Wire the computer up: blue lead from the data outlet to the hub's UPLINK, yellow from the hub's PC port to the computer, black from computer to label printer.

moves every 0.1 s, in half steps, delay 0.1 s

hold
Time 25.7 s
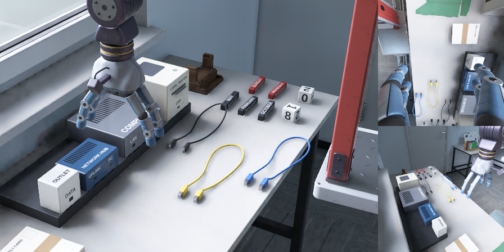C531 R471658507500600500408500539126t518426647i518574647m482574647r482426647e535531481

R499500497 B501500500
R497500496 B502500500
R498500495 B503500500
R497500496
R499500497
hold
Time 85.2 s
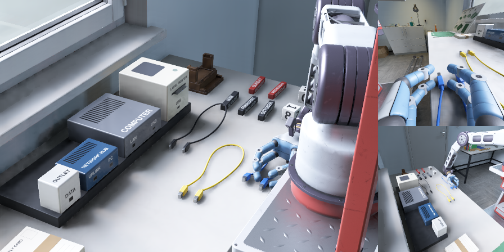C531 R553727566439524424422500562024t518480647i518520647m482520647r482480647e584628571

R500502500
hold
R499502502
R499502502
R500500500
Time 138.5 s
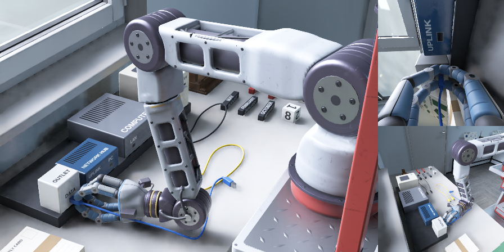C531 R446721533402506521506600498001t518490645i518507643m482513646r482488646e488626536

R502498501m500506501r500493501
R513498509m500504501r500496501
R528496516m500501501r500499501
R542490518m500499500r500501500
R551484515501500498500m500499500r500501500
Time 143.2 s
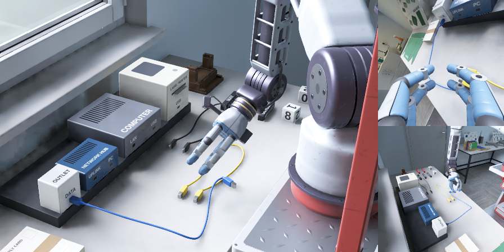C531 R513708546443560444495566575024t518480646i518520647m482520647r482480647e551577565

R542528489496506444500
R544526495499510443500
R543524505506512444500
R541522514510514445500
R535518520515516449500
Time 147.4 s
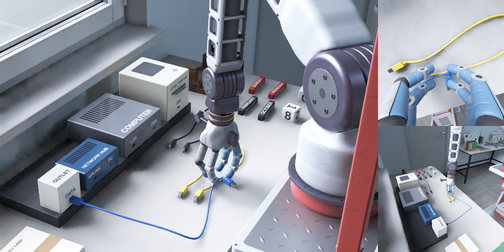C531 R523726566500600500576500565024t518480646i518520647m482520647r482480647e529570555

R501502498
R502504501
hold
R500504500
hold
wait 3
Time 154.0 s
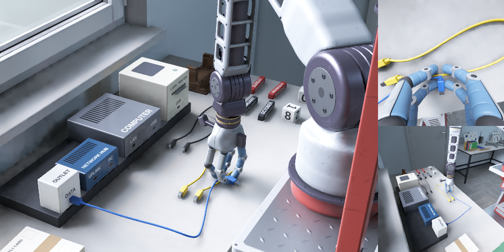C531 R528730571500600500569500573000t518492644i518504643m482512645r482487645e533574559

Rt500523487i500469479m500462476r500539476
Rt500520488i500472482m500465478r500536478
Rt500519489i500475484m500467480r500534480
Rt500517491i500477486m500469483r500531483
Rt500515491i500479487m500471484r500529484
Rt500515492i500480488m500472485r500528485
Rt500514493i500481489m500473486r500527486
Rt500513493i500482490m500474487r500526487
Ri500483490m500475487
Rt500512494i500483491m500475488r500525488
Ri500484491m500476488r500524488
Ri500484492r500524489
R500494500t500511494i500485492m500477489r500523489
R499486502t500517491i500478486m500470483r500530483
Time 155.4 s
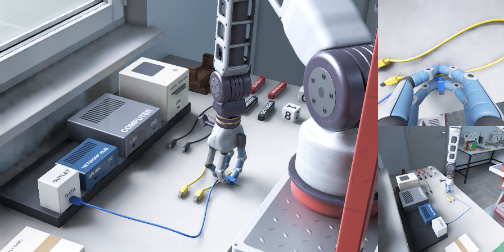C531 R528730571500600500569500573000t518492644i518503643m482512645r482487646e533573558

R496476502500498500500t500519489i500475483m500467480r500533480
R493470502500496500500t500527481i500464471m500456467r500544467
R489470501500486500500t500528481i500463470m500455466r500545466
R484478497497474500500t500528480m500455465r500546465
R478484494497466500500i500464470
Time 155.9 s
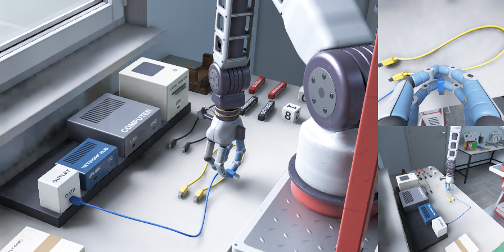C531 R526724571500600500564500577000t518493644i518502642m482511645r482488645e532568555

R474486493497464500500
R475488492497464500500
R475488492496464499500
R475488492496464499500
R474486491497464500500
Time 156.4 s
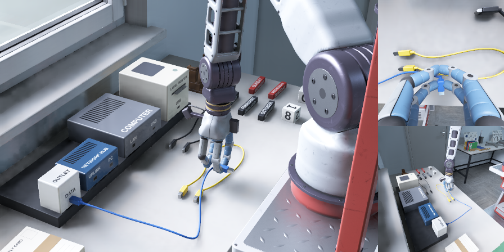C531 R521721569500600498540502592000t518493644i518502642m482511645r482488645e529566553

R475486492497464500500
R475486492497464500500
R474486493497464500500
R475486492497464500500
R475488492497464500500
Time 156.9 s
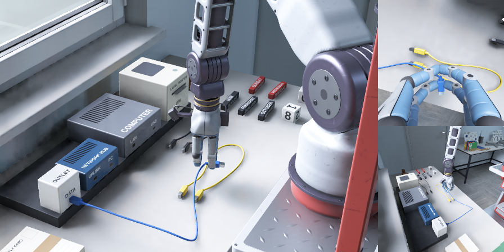C531 R514717567502600495507504600000t518493644i518502642m482511645r482488645e524563549

R475490492497464500500
R477492490497464500500
R477494490497464500500
R475494492499464502500
R475494492499464502500
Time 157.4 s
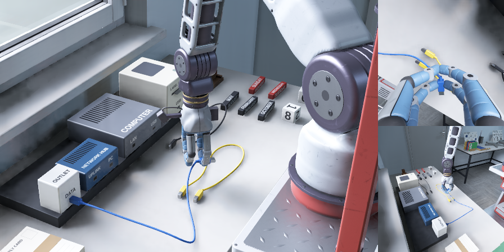C531 R508715565503600494475507597000t518493644i518502642m482511645r482488645e519561545

R475494492499464502500
R474496491497464500500
R475494492496464502500
R477494490497464503500
R478492489499464502500
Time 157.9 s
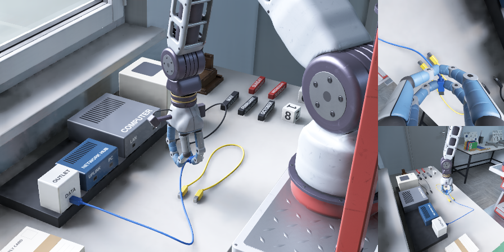C531 R502713562504600493447508584000t518493644i518502642m482511645r482488645e516561542

R478492489499464502500
R478492492497464500500
R477492490497464500500t500528480
R477494490499464502500
R478498489497464503500
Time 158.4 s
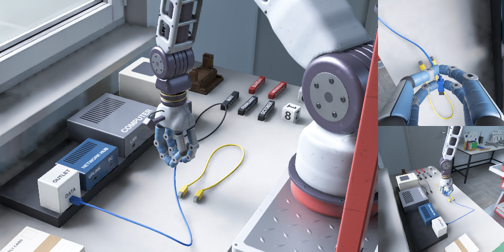C531 R497712560506600493423509563000t518493644i518502642m482511645r482488645e512560539

R478502489497464503500
R479504490499464502500
R479502490500464503500
R478502489500464503500
R479502487500464503500
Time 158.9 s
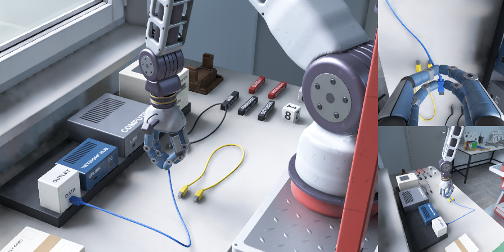C531 R492712557505600494408507539000t518493644i518502642m482511645r482488645e509560537

R479504487499464502500
R479504487499464502500
R479504487497464503500
R479504487499464504500
R478504489500464503500
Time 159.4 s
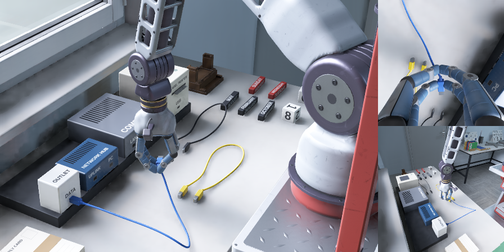C531 R486713554505600494400505506000t518493644i518502642m482511645r482488645e504561534

R476504488500464503500
R479504487500464503500
R481504486500464503500
R479504487500464503500
R479506487500464503500
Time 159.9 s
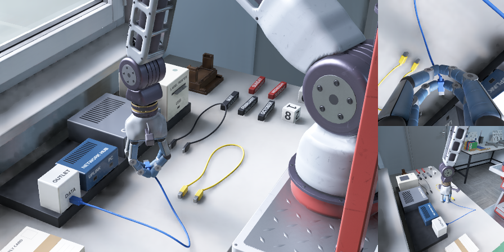C531 R481714551504600496403503475000t518493644i518502642m482511645r482488645e501562531

R479508487500464503500
R481508486502464501500
R481508489502464501500
R481508486502464504500
R479508484502464504500
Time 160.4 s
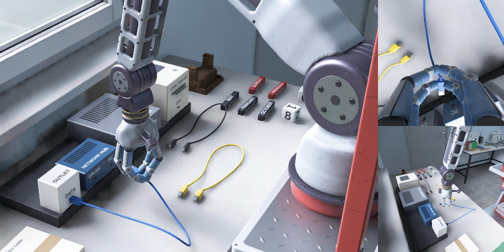C531 R476715548504600498414502449000t518493644i518502642m482511645r482488645e497564528

R480508483500464503500
R481508486502464501500
R481508486500464503500
R481508486500464503500
R482508487500468503500
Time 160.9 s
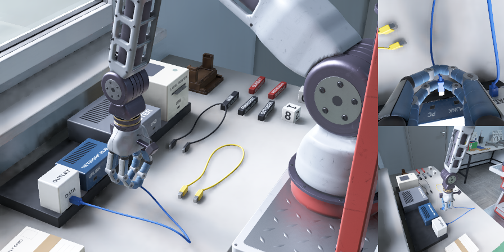C531 R470718544501600499437500423000t518493644i518502642m482511645r482488645e493566525

R485506490502476501500
R491502492502486501500
hold
hold
hold
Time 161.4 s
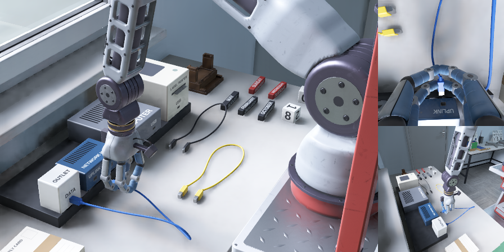C531 R468719542500600500449500414000t518493644i518502642m482511645r482488645e492566524

hold
hold
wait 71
R496502502500498500500
R492502503
R486504507
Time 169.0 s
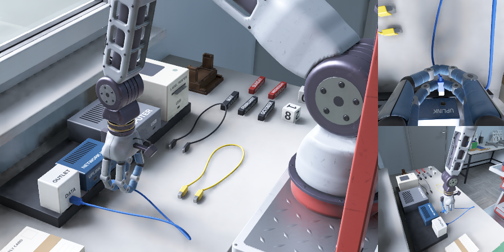C531 R467719542500600500450500414000t518493644i518502642m482511645r482488645e492567524

R485502508502498501500
R483504507
R483502507
R482502508
R482498508
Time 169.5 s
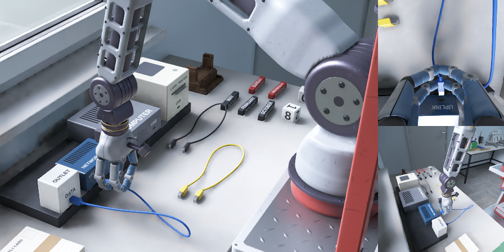C531 R463720544500600501450501413000t518493644i518502642m482511645r482488645e490568524

R486498507
R489498506
R495500503
hold
hold
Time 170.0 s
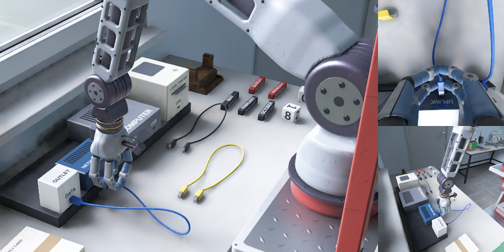C531 R461719545500600501450501413000t518493644i518502642m482511645r482488645e490569524

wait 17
R499502502
hold
hold
R497500500
R496500502
hold
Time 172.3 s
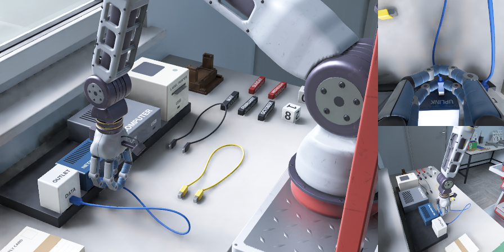C531 R461720546500600501450501413000t518493644i518502642m482511645r482488645e490569524

R499500502
R497502500
R496502502
R496500502
R497500503
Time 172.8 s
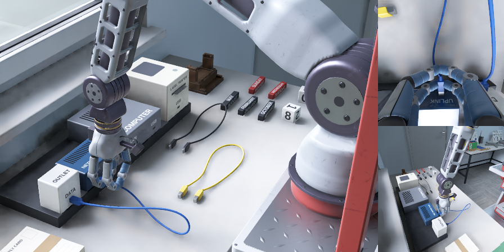C531 R460720546500600501450501413000t518493644i518502642m482511645r482488645e490570524

R496500502
R495500503
hold
R495500503
hold
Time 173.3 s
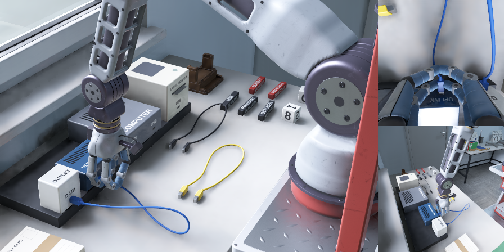C531 R459720546500600501450501413000t518493644i518502642m482511645r482488645e490570524

R495500503
hold
R495502503
R495500503
R493500505
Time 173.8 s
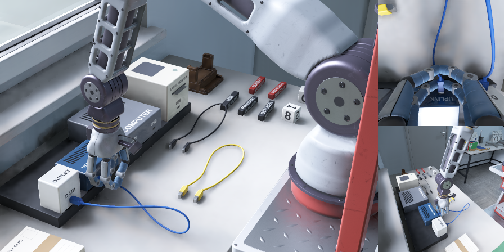C531 R459720546500600501450501413000t518493644i518502642m482511645r482488645e489570524

R492500506
hold
R492500503
R490500505
R490500505
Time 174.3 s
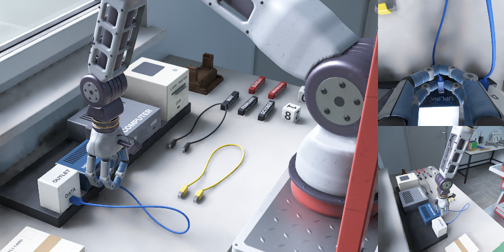C531 R459720546500600501450501413000t518493644i518502642m482511645r482488645e489570524

R490500505
R489500506
R488500508
R488500508
R501500498
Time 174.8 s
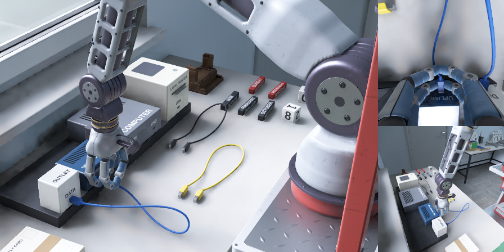C531 R458720547500600501450501413000t518493644i518502642m482511645r482488645e489571524

hold
hold
hold
R504502498
hold
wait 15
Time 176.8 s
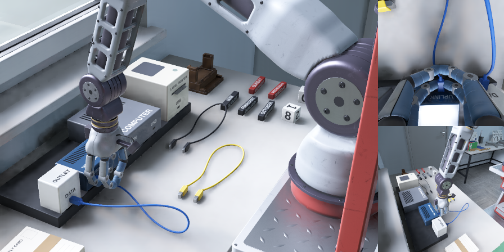C531 R458719547499600501450501413000t518493644i518502642m482511645r482488645e489570524

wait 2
Rt500526483i500467474m500458470r500543470
R501502498t500514493i500482490m500473486r500528486
Rt500495501i500507502m500498499r500503499
Rt500487502i500518504m500509501r500493501
Rt500488502m500510501r500492501
Rm500510501r500492501
Rm500504501r500496501
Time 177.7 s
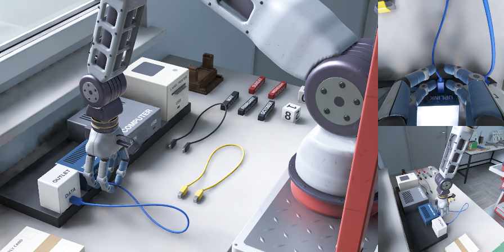C531 R458720547500600501450501413019t518482646i518517646m482519646r482482646e489570524

R500498500r500499500
R500490500m500499500
R503480500
R507466498m500499500r500501500
R515458497500496500500
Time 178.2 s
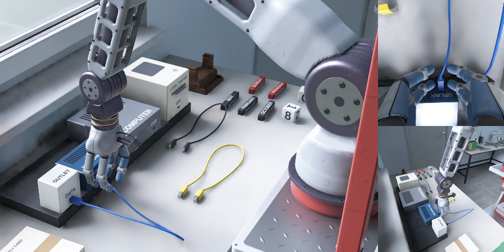C531 R459716547500600501450501413024t518480646i518520646m482521647r482479647e491567523

R532462506500486500500
R544476520500474500500
R550484528498468499500
R550484528498466499500
R550484528498466499500
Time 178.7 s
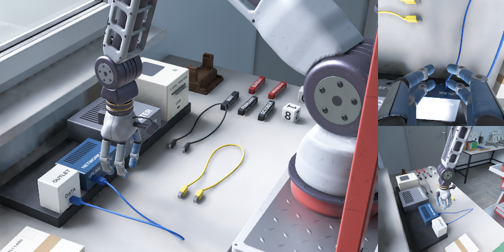C531 R469709551500600500469500405024t518480646i518520646m482520647r482480647e498560526

R550484528500464500500
R549484529500464500500
R550484528500466500500
R550484528498466499500
R550482528500466497500
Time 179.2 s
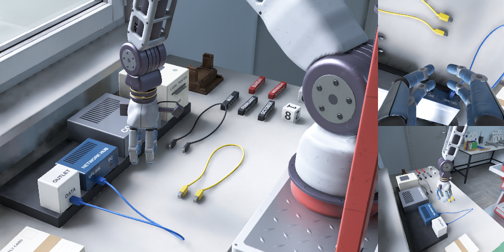C531 R481705558499600500499500400024t518480646i518520646m482520647r482480647e507556531

R552484529501466498500
R549486526500468500500
R532490518500478500500
hold
hold
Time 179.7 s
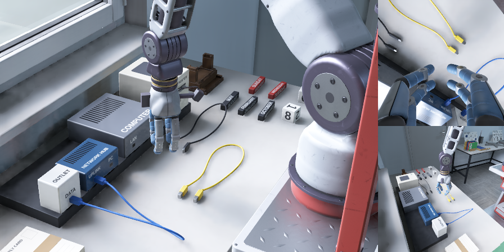C531 R490703563500600500521500402024t518480646i518520646m482520647r482480647e513553534

hold
hold
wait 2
R498500499 B500499500
R498500496 B500498500
R497500495 B500497500
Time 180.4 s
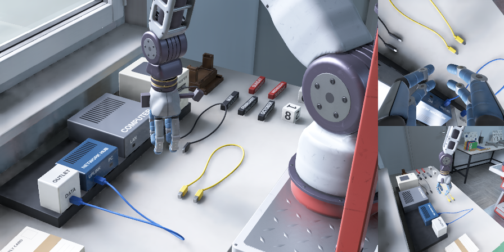C531 R490703563500600500521500402024t518480646i518520646m482520647r482480647e513553534

R497500495 B500497500
R497500495 B500497500
R497500495 B500496500
R495500493 B500496500
R495500493 B500495500
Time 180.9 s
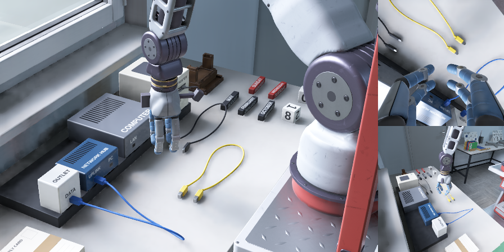C531 R490703563500600500521500402024t518480646i518520646m482520647r482480647e513552535

R495500490 B500495500
R495500490 B500494500
R494500489 B500494500
R494500489 B500493500
R493500486 B500493500
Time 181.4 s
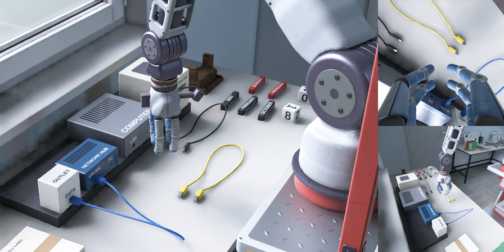C531 R490703563500600500521500402024t518480646i518520646m482520647r482480647e513552536

R493500486 B500492500
R492500485 B500492500
R492500485 B500491500
R492500485 B500491500
R490500484 B500491500
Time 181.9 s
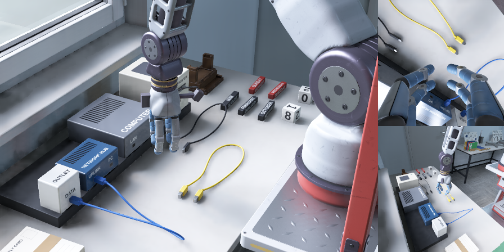C531 R491703563500600500521500402024t518480646i518520646m482520647r482480647e514552538

R489500482 B500490500
R490500481 B500490500
R492500482 B500489500
R490500481 B500489499
R489500480 B501488500
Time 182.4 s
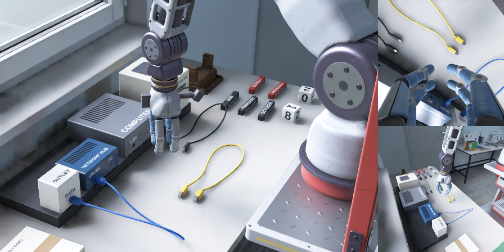C531 R491703563500600500521500402024t518480646i518520646m482520647r482480647e514551540

R487500478 B501488500
R487500478 B500487500
R488498477 B499487500
R487500478 B500487500
R487500475 B501487500
